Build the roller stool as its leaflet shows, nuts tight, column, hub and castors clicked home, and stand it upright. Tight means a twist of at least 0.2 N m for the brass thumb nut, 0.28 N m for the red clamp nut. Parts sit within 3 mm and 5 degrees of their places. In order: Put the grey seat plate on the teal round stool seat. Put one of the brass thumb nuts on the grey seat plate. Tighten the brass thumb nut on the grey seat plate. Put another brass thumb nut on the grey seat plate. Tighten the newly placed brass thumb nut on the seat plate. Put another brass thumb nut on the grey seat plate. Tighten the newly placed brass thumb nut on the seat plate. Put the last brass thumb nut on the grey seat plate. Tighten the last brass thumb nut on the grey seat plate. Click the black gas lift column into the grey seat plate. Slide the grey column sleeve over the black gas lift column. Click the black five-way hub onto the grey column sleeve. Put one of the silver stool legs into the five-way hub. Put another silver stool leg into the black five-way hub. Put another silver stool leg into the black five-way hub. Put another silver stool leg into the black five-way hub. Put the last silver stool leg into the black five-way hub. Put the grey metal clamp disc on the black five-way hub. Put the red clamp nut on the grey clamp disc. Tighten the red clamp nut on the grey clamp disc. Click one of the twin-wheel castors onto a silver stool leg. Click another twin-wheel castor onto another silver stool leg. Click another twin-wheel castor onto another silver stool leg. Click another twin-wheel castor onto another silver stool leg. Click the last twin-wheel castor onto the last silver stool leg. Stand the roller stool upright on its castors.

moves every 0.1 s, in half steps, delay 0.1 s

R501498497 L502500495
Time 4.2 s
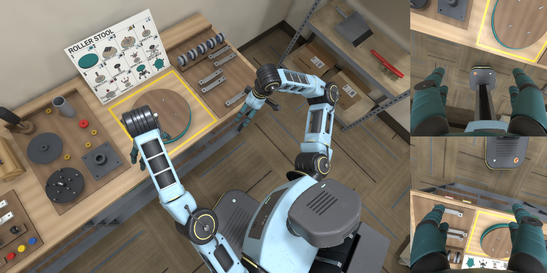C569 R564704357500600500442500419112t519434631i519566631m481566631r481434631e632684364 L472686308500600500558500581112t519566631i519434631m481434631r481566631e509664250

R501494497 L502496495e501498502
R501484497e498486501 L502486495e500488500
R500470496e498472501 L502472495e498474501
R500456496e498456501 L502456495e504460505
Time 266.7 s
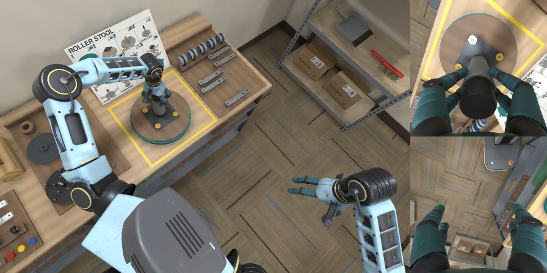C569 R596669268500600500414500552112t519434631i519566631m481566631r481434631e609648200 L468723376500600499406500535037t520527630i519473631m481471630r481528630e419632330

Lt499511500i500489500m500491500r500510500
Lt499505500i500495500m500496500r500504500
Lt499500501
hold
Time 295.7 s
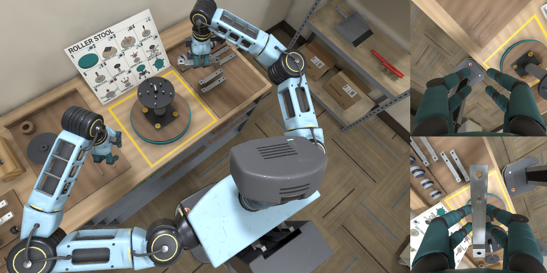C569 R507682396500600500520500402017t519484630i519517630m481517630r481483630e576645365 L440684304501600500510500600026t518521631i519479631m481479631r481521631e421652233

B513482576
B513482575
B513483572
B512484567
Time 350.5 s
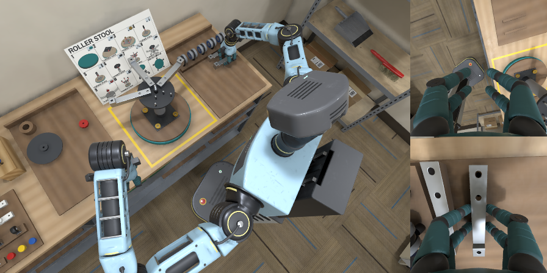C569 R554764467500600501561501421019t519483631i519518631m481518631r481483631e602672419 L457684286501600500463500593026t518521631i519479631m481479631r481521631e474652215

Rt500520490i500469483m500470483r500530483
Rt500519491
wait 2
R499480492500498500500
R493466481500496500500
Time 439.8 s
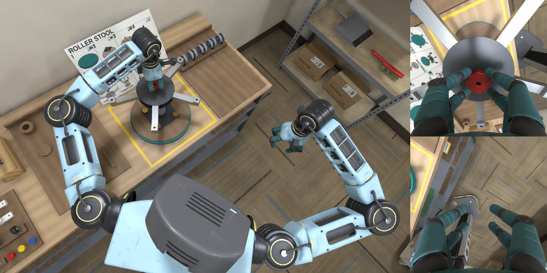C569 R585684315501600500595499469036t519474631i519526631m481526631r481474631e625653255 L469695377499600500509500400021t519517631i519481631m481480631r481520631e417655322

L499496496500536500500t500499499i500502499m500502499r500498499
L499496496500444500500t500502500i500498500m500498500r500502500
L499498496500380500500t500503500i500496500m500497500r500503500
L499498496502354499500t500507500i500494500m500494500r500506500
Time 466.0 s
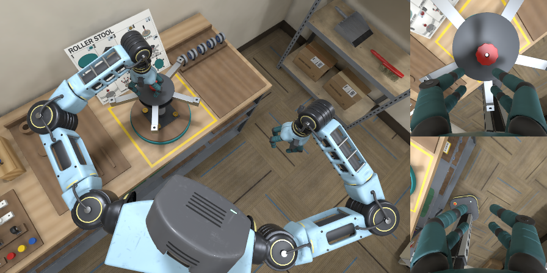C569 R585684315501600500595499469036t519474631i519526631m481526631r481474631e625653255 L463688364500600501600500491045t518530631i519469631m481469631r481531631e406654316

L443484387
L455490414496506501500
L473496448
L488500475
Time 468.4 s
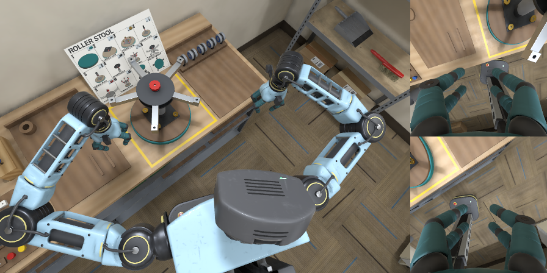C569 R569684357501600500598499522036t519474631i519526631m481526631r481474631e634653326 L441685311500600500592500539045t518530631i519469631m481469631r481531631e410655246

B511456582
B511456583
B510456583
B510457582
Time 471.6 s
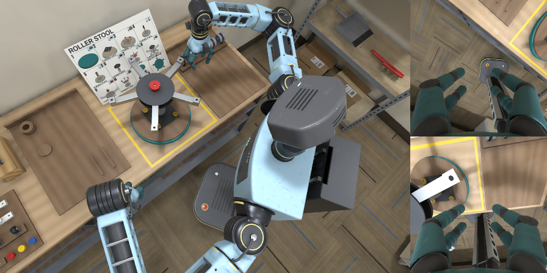C569 R512695410503600493592500539046t519469631i519531631m481531631r481469631e585658421 L460685263500600500529500596045t518530631i519469631m481469631r481531631e489655197

R532556603490608497500
R532556603491610499500
R532556603492610501500
R532554603491610504500
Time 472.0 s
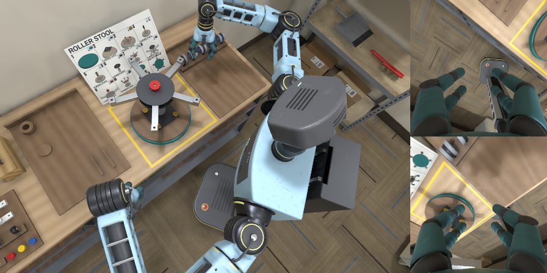C569 R517704427497599486597499476046t519469631i519531631m481531631r481469631e593660421 L460685263500600500529500596045t518530631i519469631m481469631r481531631e489655197

R532554603491608506500
R532554603494608507500
R532554602495608509500
R532554602497610510500
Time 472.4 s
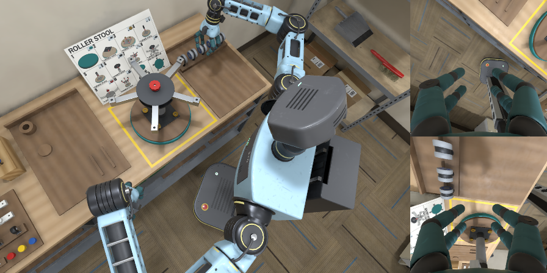C569 R522714445485598486564499423046t519469631i519531631m481531631r481469631e599661420 L460685264500600500529500596045t518530631i519469631m481469631r481531631e489655197

R532556602498610512500
R531556600500610511500
R531554600501610513500
R530554598503608512500
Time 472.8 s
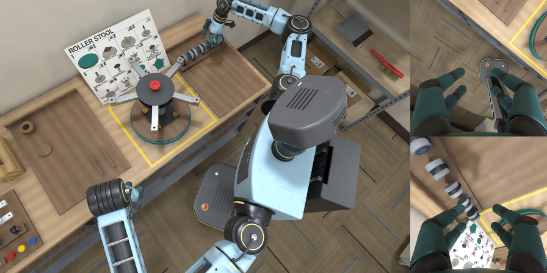C569 R526724462474597498505499400046t519469631i519531631m481531631r481469631e602662419 L460685264500600500529500596045t518530631i519469631m481469631r481531631e489655197

R528554599504608511500
R528554599506608510500
R527554595508606510500
R524554587510598509500
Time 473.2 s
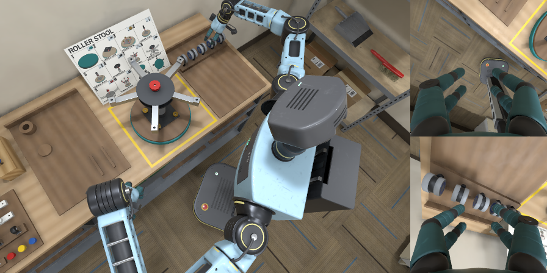C569 R530732478473595514452499412046t519469631i519531631m481531631r481469631e601663419 L460685264500600500529500596045t518530631i519469631m481469631r481531631e489655198

R515550561509570507500
R509542533506542504500
R503528512
hold
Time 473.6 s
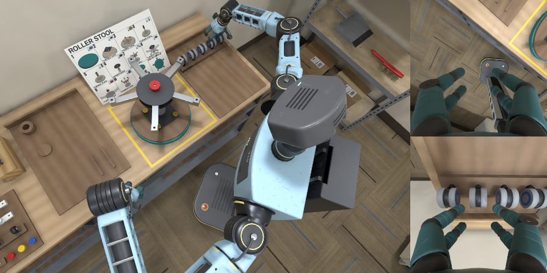C569 R533741488478594527422499437046t519469631i519531631m481531631r481469631e596665420 L460685264500600500529500596045t518530631i519469631m481469631r481531631e489655198

hold
hold
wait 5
R500496496
hold
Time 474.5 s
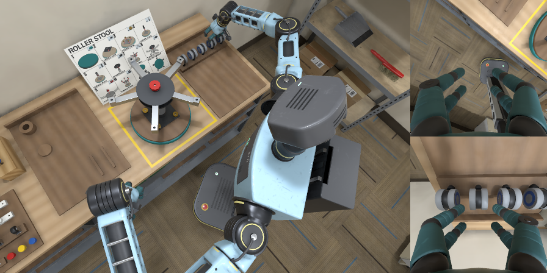C569 R533741488478593528422500438046t519469631i519531631m481531631r481469631e595666420 L460685264500600500529500596045t518530631i519469631m481469631r481531631e489655198

hold
hold
R500520496503498501500
R502540495
R502554495
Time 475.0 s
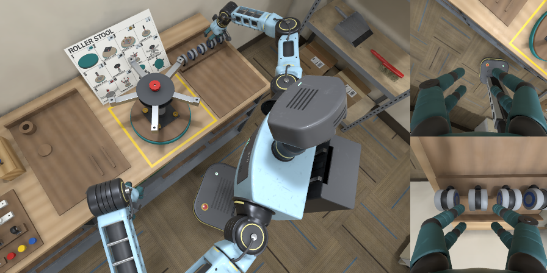C569 R533744488477593528422500437046t519469631i519531631m481531631r481469631e595666420 L460685264500600500529500596045t518530631i519469631m481469631r481531631e489655198

R502554495
R503542497501500502500
R503528497
R501514497
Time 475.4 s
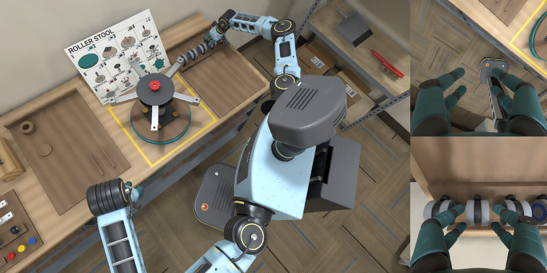C569 R533752488477593528422500437046t519469631i519531631m481531631r481469631e593668420 L460685264500600500529500596045t518530631i519469631m481469631r481531631e489655198

hold
hold
Rt500506500i500495500m500494500r500506500
Rt500512500i500489500m500488500r500512500
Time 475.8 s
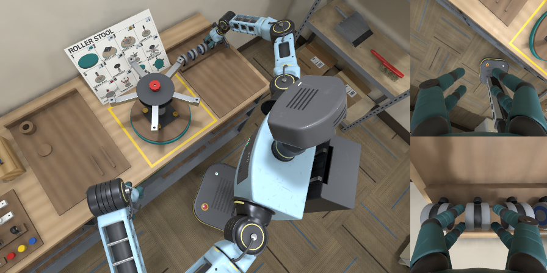C569 R533753488476593528422499437044t519470631i519531631m481530631r481470631e593669420 L460685264500600500529500596045t518530631i519469631m481469631r481531631e489655198

Rt500512500i500489500m500488500r500512500
Rt500504500i500489500m500493500r500510500
Rt500507497i500489497m500487496r500512496
Rt500516493i500476490m500474489r500524490
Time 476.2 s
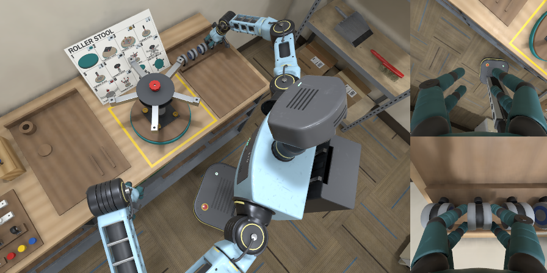C569 R533753487476593529422499437034t519476632i519526632m481525632r481476632e593669420 L460685264500600500529500596045t518530631i519469631m481469631r481531631e489655198

Rt500523490i500466484m500465482r500534483
Ri500467485m500466483r500533484
hold
Rm500467484
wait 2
R501486497
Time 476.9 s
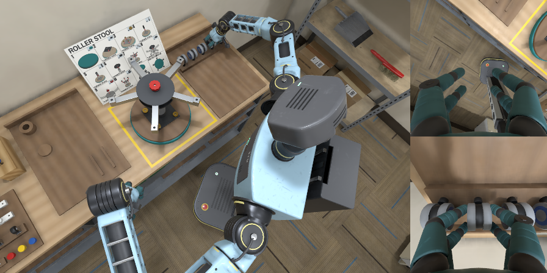C569 R533753488476593529422499437031t519477630i519525631m481524631r481476631e593669420 L460685264500600500529500596045t518530631i519469631m481469631r481531631e489655198

R501472497
R500452496500494500500
R498438490500484500500
R491432478500456500500
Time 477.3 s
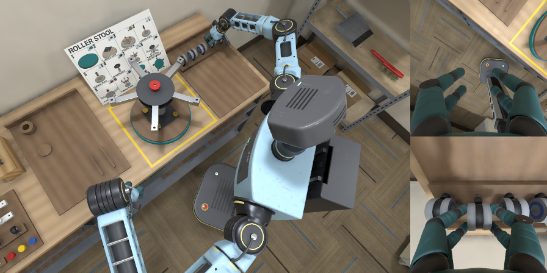C569 R533748487476593528423500436031t519477630i519525631m481524631r481476631e594667420 L460685264500600500529500596045t518530631i519469631m481469631r481531631e489655198

R484434465500428500500
R479438457501404502500
R475438452501392502500
R473440448501386502500
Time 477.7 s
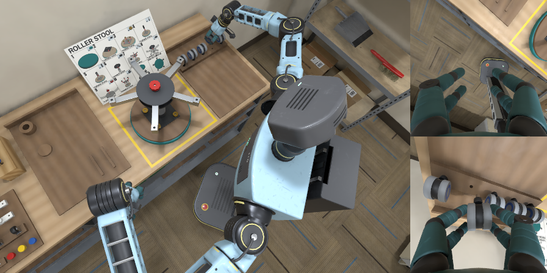C569 R529737481466593514463500407031t519477630i519525631m481524631r481476631e599664420 L460685264500600500529500596045t518530631i519469631m481469631r481531631e489655198

R472440446499386503500
R471442447499384503500
R468442446499384503500
R470442445499384503500
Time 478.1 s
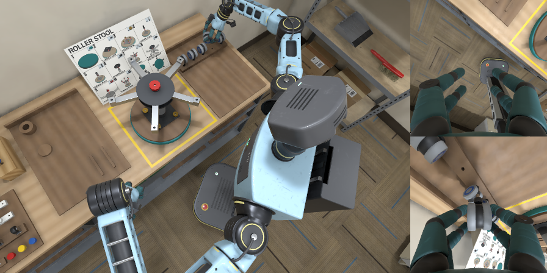C569 R525728473463593493519500402031t519477630i519525631m481524631r481476631e597664420 L460685264500600500529500596045t518530631i519469631m481469631r481531631e489655198

R470442445497384503500
R470442445496384501500e409494508
R467442444496384501500e403490500
R466442442498384501500
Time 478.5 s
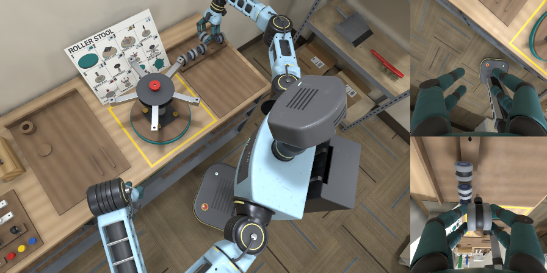C569 R520718463477592468581500442031t519477630i519525631m481524631r481476631e582664422 L460685264500600500529500596045t518530631i519469631m481469631r481531631e489655198

R466444440498384501500
R465446439498384501500
R464448437497384499500
R464450435497386499500
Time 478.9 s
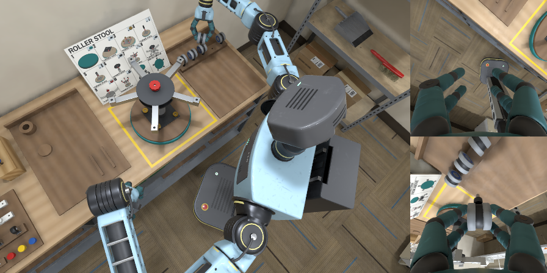C569 R515710454498592460600500496031t519477630i519525631m481524631r481476631e571662421 L460685264500600500529500596045t518530631i519469631m481469631r481531631e489655197

R463452433499386498500t500521493m500466484e432468480
R463452433499384498500e443456480
R465452432499384498500e451446480
R465452434499386496500e458442476
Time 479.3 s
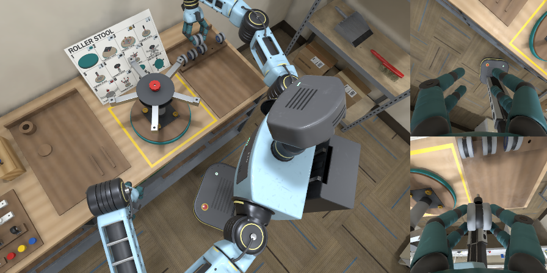C569 R509703444524592468581500559031t519477630i519525631m481524631r481476631e560658418 L460685264500600500529500596045t518530631i519469631m481469631r481531631e489655197

R467454433499388496500e465444477
R467452433499388496500e473446476
R469452433497388499500e482452481
R469454433497386499500e486450480
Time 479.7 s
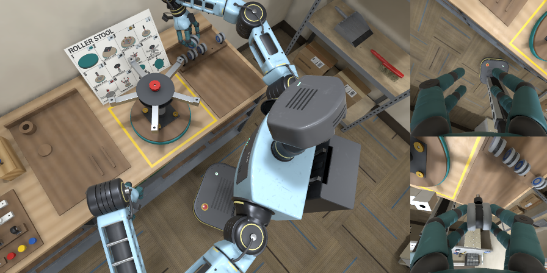C569 R503695433540591490527499596031t519477630i519525631m481524631r481476631e555648414 L460685263500600500529500596045t518530631i519469631m481469631r481531631e489655197

R469454433499386498500e491456482
R470454435499388498500e494448479
R470454435499388498500e499450481
R472458436499390498500e505458485
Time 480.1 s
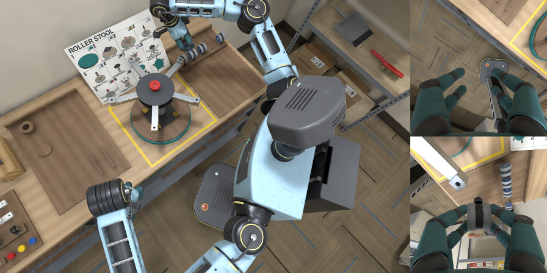C569 R498687423538591517461499592031t519477630i519525631m481524631r481476631e554640411 L460685263500600500529500596045t518530631i519469631m481469631r481531631e489655197

R476466440501398497500e507470491
R483486457499426498500
R492506475499458498500
R498512490497482499500
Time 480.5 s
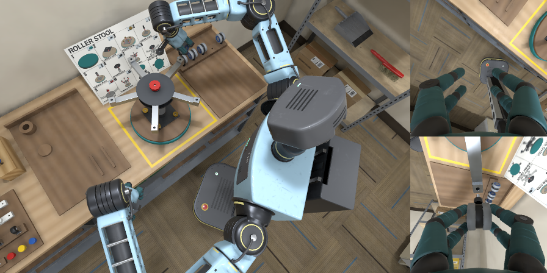C569 R493683414524590536418499557031t519477630i519525631m481524631r481476631e555634410 L460685263500600500529500596045t518530631i519469631m481469631r481531631e489655197

R500510496
hold
hold
hold
hold
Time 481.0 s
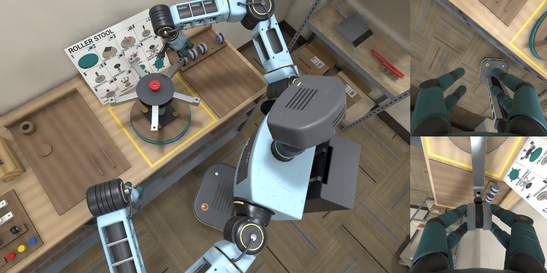C569 R493685414524590536416500555031t519477630i519525631m481524631r481476631e555634410 L460685263500600500529500596045t518530631i519469631m481469631r481531631e489655197

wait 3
R503498501
R503498503
hold
hold
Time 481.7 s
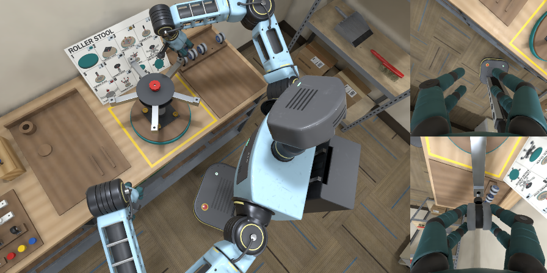C569 R493685414524590536417500555031t519477630i519525631m481524631r481476631e555634410 L460685263500600500529500596045t518530631i519469631m481469631r481531631e489655197

hold
R504500499
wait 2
R502500499503498501500
R502504499
R504506499503498503500
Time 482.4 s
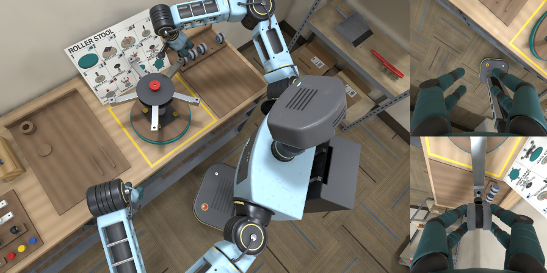C569 R493685414523590536416500555031t519477630i519525631m481524631r481476631e556635410 L460685263500600500529500596045t518530631i519469631m481469631r481531631e489655197

R504510499503498503500
R504512499501496504500
R504514499
R504514500501498502500
